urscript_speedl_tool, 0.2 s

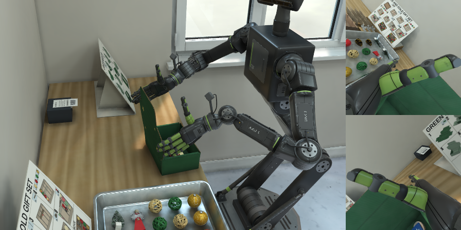R -73 777 1447, -26 32 -91, -90 27 35, 96, tips 123 3 33, 26 141 99, 4 144 111, -18 145 97, -38 123 85. L 6 776 1215, -77 33 55, 48 -27 83, 96, tips 122 -1 32, 26 -141 99, 4 -144 111, -17 -145 98, -39 -125 83. Base. Camera 1791, 1 51 86, 100 -2 0

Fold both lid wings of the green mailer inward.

speedl(in_tool([0.004, -0.002, 0.014, 0.00, 0.00, 0.00]), a=5) # right
rq_move(0) # right
set_thumb([0.000, 0.000, 0.000]) # right
set_index([0.000, 0.000, 0.000]) # right
set_middle([0.000, 0.000, 0.000]) # right
set_ring([0.000, 0.000, 0.000]) # right
set_little([0.000, 0.000, 0.000]) # right
speedl(in_tool([0.006, 0.005, 0.013, 0.00, 0.00, 0.00]), a=5) # left
rq_move(1) # left
set_thumb([0.000, 0.000, 0.000]) # left
set_index([0.000, 0.000, 0.000]) # left
set_middle([0.000, 0.000, 0.000]) # left
set_ring([0.000, 0.000, 0.000]) # left
set_little([0.000, 0.000, 0.000]) # left
set_base([0.000, 0.000, 0.00])
